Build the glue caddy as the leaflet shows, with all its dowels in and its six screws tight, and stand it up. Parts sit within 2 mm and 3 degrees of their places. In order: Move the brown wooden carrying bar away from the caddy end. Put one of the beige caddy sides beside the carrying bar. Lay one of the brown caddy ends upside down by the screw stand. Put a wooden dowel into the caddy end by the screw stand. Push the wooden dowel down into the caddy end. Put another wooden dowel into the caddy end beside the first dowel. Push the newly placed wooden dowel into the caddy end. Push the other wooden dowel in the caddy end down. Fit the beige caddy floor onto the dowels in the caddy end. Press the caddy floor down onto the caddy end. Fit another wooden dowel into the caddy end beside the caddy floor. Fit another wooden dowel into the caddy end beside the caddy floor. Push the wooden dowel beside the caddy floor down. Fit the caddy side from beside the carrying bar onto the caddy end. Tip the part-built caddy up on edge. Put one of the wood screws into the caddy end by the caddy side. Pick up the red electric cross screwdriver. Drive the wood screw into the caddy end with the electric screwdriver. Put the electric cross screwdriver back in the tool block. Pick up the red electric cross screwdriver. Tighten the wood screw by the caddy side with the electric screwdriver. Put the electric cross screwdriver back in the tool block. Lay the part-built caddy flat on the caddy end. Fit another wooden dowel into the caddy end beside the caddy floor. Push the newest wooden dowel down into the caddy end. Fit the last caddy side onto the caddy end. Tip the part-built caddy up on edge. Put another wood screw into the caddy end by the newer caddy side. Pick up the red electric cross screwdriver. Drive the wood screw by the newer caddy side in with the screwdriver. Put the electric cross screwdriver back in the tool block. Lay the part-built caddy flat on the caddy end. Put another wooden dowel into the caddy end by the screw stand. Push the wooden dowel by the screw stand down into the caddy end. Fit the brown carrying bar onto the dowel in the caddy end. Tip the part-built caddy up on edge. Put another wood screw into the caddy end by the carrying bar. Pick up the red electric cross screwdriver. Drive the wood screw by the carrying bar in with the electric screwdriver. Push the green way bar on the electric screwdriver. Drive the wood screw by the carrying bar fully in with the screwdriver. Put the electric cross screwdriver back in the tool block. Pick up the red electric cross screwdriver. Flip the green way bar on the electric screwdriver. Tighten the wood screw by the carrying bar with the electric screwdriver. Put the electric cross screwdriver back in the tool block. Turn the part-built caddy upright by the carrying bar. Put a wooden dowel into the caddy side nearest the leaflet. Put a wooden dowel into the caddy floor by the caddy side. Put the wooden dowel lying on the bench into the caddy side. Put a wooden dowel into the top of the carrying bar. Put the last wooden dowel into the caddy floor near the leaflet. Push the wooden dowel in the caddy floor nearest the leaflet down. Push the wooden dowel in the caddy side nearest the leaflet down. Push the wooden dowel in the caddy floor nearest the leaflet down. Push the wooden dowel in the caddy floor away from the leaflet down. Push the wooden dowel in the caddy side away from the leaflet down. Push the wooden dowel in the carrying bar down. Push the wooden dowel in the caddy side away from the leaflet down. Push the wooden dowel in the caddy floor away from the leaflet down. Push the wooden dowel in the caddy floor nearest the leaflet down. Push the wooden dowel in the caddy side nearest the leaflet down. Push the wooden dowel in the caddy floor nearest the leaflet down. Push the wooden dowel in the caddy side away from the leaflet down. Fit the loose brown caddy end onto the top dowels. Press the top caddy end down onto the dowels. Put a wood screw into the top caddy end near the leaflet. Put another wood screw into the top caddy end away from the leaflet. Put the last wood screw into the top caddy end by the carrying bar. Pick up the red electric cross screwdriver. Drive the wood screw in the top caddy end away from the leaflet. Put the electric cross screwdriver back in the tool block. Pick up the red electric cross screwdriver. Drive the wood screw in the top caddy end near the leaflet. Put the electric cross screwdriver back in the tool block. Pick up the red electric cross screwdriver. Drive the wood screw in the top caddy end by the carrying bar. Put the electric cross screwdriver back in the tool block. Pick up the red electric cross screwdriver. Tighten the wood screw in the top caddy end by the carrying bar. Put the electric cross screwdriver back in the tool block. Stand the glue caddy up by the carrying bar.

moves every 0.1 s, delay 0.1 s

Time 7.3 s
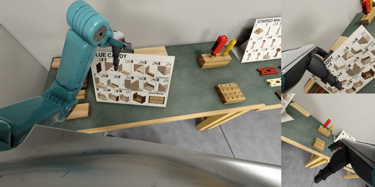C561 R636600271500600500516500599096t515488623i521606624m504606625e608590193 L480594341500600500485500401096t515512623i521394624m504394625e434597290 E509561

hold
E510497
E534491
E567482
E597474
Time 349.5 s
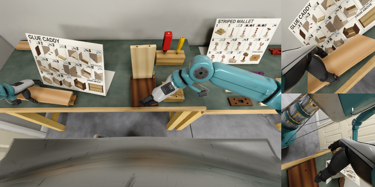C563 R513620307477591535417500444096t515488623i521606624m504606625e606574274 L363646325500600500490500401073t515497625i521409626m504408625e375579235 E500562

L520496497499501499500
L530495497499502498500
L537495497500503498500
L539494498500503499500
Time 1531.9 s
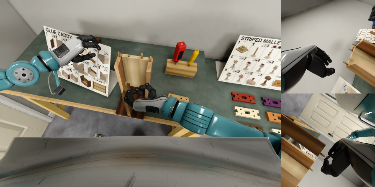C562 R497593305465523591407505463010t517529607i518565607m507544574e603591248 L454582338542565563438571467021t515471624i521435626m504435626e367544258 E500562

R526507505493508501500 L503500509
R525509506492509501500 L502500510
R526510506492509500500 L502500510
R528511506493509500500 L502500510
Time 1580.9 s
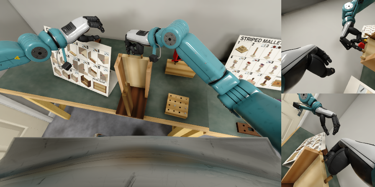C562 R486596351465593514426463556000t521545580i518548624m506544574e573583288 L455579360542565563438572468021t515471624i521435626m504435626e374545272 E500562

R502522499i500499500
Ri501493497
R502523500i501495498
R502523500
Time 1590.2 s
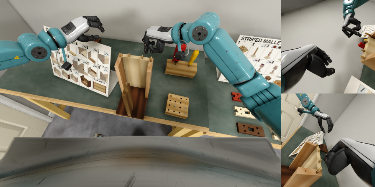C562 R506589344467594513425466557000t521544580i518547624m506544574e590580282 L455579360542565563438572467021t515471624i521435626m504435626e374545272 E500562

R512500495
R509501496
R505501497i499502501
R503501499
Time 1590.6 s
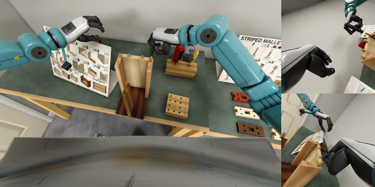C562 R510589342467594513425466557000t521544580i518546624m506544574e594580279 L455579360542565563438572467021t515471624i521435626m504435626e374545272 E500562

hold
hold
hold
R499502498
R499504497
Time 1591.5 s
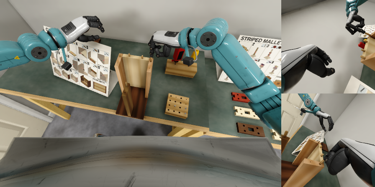C562 R511592342467594513425466557000t521545580i517548625m506544574e594581278 L455579360542565563438571467021t515471624i521435626m504435626e374545272 E500562

hold
R500503500
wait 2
R501505500
R501508500
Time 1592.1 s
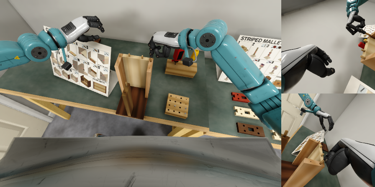C562 R511592342467594513425466557000t521545580i517548625m506544574e594581278 L455579360542565563438571467021t515471624i521435626m504435626e374545272 E500562

R501510499i500499500
R501511499
R501513500i500499500
R501514500
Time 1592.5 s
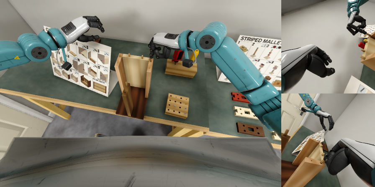C562 R511593342466593513425465557000t521545580i517548625m506544574e594582277 L455579360542565563438572467021t515471624i521435626m504435626e374545272 E500562

R501513499
hold
R501512500
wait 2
R501514500
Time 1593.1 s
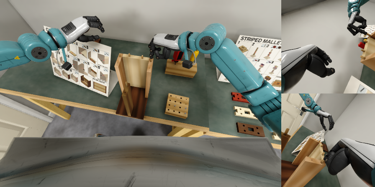C562 R511594342466593514426465557000t521545580i517548625m506544574e594582277 L455579360542565563438572467021t515471624i521435626m504435626e374545272 E500562

R501516499i500498499
R501518499
R501519499i501497499
Ri500498500
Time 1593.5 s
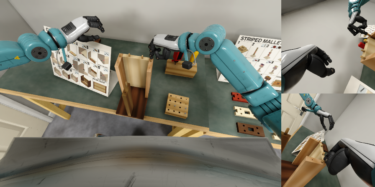C562 R511595342466593514426464556000t521545580i517548624m506544574e594583276 L455579360542565563438572467021t515471624i521435626m504435626e374545272 E500562

Ri501497499
Ri500498499
hold
hold
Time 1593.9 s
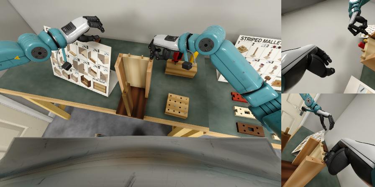C562 R511595342466593514426464556000t521544580i517547624m506544574e594583276 L455579360542565563438572467021t515471624i521435626m504435626e374545272 E500562

R502518499
R502520499
R502521498
R502522498
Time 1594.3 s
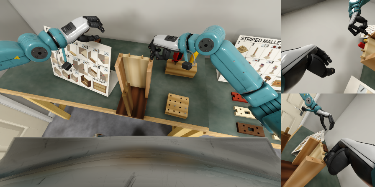C562 R511595342465593514426464556000t521544580i517547624m506544574e595583276 L455579360542565563438572467021t515471624i521435626m504435626e374545272 E500562

hold
hold
R501518499
R501516500
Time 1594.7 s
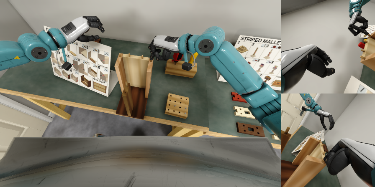C562 R511596342465593514426463556000t521544580i517547624m506544574e595583276 L455579360542565563438572468021t515471624i521435626m504435626e374545272 E500562

R501512500
R501509499
R501505500i500501500
R500502500 L500500500
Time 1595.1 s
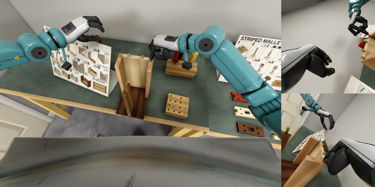C562 R511595342466593513425465557000t521544580i517547624m506544574e594582276 L455579360542565563438572467021t515471624i521435626m504435626e374545272 E500562

R500498500 L500500497
R500495500 L499501494
R500491500 L498501490
R499488499i500501500 L496501486
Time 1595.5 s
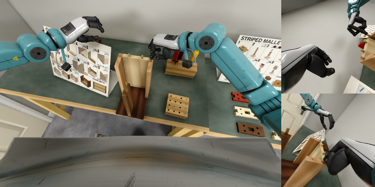C562 R511594342467594512425467557000t521544580i518546624m506544574e594581277 L455579358542565563438572467021t515471624i521435626m504435626e373546269 E500562

R495489494 L496501485
R491492488 L496501485
R487495484i500501500 L497500485
R485498481 L497499484
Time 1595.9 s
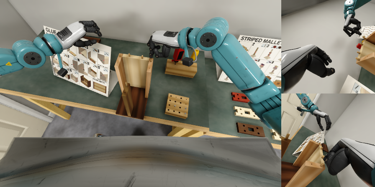C562 R508589338467594513425466557000t521544580i518546624m506544574e593581278 L453579352542565563438572467021t515471624i521435626m504435626e370545264 E500562

R484499479 L498500484
R484499478i500501500 L498500485
R484499478 L497500486
R484499480 L497500487
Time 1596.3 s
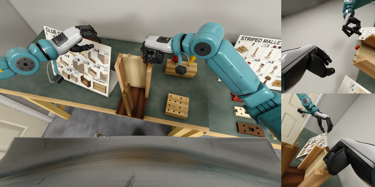C562 R501589329467594513425466557000t521544580i518545624m506544574e590584277 L452579345542565563438572467021t515471624i521435626m504435626e367544259 E500562

R484499481 L498501486
R483500481 L498502485
R484500480 L497502485
R486500479 L497502485
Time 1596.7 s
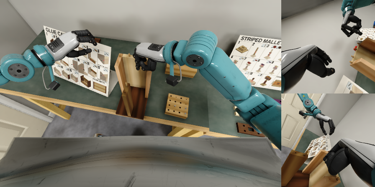C562 R494588321467594513425466557000t521544580i518545624m506544574e585587277 L451580339542565563438572467021t515471624i521435626m504435626e366543254 E500562

R486499479 L498501487
R485498479 L499500490
R487498483 L500500493
R491501488 L500500495
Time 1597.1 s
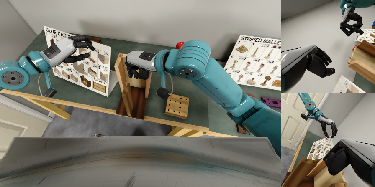C562 R488588312467594512425466557000t521544580i518545624m506544574e580590276 L450580334542565563438572467021t515471624i521435626m504435626e364542251 E500562

R496504494
R499505497 L500500499
R500504499
hold
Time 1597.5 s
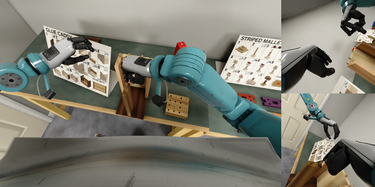C562 R486589309467594512425466557000t521544580i518545624m506544574e579591275 L450580333542565563438571467021t515471624i521435626m504435626e364541250 E500562

hold
hold
R498501504
R496502506
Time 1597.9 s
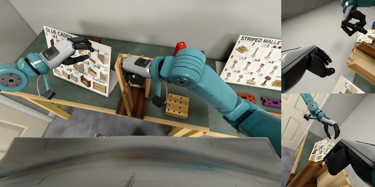C562 R486589310467594512425466557000t521544580i518545624m506544574e579591275 L450580333542565563438571467021t515471624i521435626m504435626e364541250 E500562

R497503504
R498503502
hold
R500501499
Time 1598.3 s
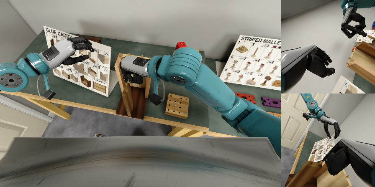C562 R485591311468594512425467557000t521544580i518545624m506544574e579591275 L450580333542565563438571467021t515471624i521435626m504435626e364542250 E500562

R500501499
hold
hold
R500501499
R500503498
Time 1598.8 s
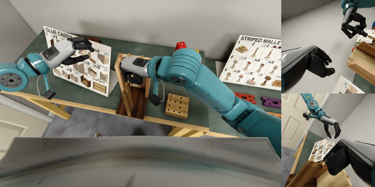C562 R485591311467594512425466557000t521544580i518545624m506544574e579592275 L450580333542565563438571467021t515471624i521435626m504435626e364542250 E500562

R500505498
R500506498
hold
hold
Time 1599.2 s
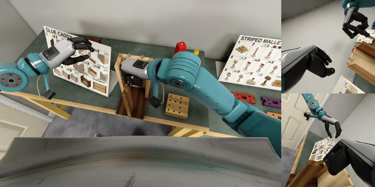C562 R485592310467594513425466557000t521544580i518545624m506544574e579592274 L450580333542565563438571467021t515471624i521435626m504435626e364542250 E500562

R500503500i499501500
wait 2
R501506500
R502508499
R501510499i499502501
R501512500
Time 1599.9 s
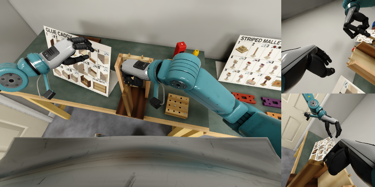C562 R485593310467593513425465557000t521544580i518546624m506544574e580593273 L450580333542565563438572467021t515471624i521435626m504435626e364542250 E500562

R501513500i499503501
R501514500i499503501
R501513500i499503501
hold
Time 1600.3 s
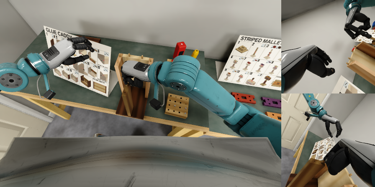C562 R485594310466593513425465556000t521544580i517548625m506544574e580593272 L450580333542565563438572467021t515471624i521435626m504435626e364542250 E500562

hold
hold
R501514501
R501517501
R501518501
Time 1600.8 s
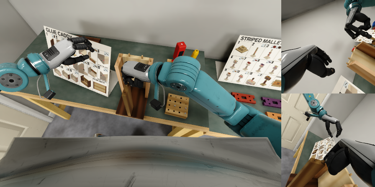C562 R485595310466593514426464556000t521545580i517549625m506544574e581593271 L450580333542565563438572467021t515471624i521435626m504435626e364542250 E500562

R501518501i500501500
R500518501
Ri500499500
hold
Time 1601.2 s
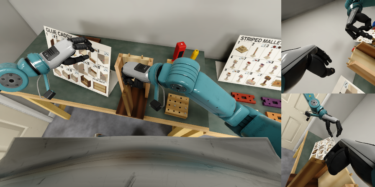C562 R485595310465593514426464556000t521545580i517549625m506544574e581594271 L450580333542565563438572467021t515471624i521435626m504435626e364542250 E500562

Ri500499500
hold
R502518500
R502520500
R502521500
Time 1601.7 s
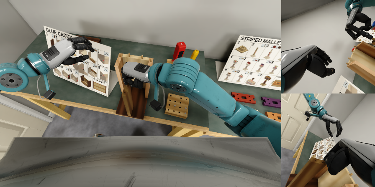C562 R485595310465593514426464556000t521545580i517548625m506544574e581594271 L450580333542565563438572467021t515471624i521435626m504435626e364542250 E500562

R502521500
hold
hold
R501522501
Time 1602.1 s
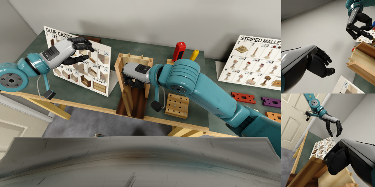C562 R486596310465592514426463556000t521545580i517549625m506544574e582594270 L450580333542565563438572467021t515471624i521435626m504435626e364542251 E500562

Ri500498499
R502522501
Ri500497499
hold
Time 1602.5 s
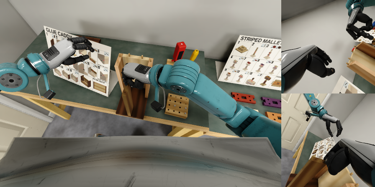C562 R486596310465592514426463556000t521545580i517549625m506544574e582594270 L450580333542565563438572467021t515471624i521435626m504435626e364542251 E500562

Ri501495498
Ri500496499
R501518501
R500515501i500499500
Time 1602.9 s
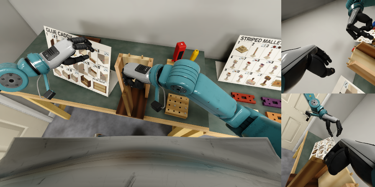C562 R486596310465593514426463556000t521545580i517549625m506544574e582594270 L450580333542565563438572467021t515471624i521435626m504435626e364542251 E500562

R500512502i500497499
R500508502i500496499
R500504501
R500500501 L500500501
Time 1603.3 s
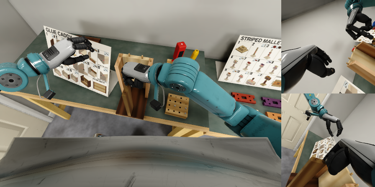C562 R485596310467593513425465557000t521545580i517547624m506544574e581594271 L450580333542565563438572467021t515471624i521435626m504435626e364542250 E500562

R500497501
R499493501i500499500
R499490500
R500489500i500502501
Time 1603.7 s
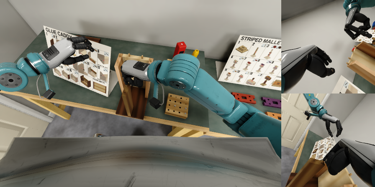C562 R485594310467594512425466557000t521544580i518545624m506544574e580593273 L450580333542565563438571467021t515471624i521435626m504435626e364541250 E500562

R501487501
R504485501i500502501
R511486502
R517489504
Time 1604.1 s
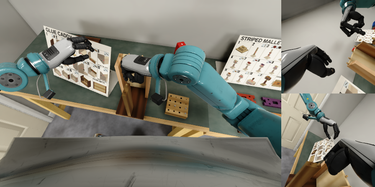C562 R487587311467594513425466557000t521544580i518548624m506544574e580590276 L450580333542565563438572467021t515471624i521435626m504435626e364541250 E500562

R520491505
R519492504
R516494503
R513496502
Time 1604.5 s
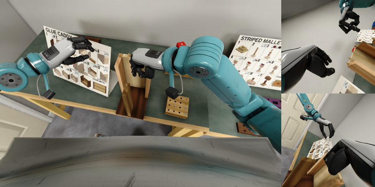C562 R495584312467594512425466557000t521545580i518548625m506544574e587587276 L450580333542565563438572467021t515471624i521435626m504435626e364541250 E500562

R509498502
R506499502
hold
R501500500
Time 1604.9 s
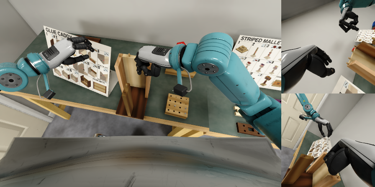C562 R498583313467594512425466557000t521545580i518548625m506544574e590586275 L450580333542565563438571467021t515471624i521435626m504435626e364541250 E500562

hold
hold
R501501504500502499500
R503502508499505499500
R505503512499507499500
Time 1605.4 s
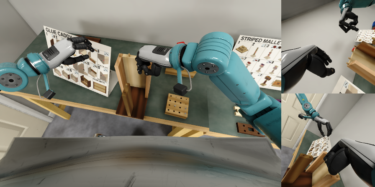C562 R499583315469594513427467560000t521545580i518548625m506544574e589586276 L450580333542565563438571467021t515471624i521435626m504435626e364541250 E500562

R507503516499509499500
R508504518499510498500
R508504519499510498500
R508503519499510498500
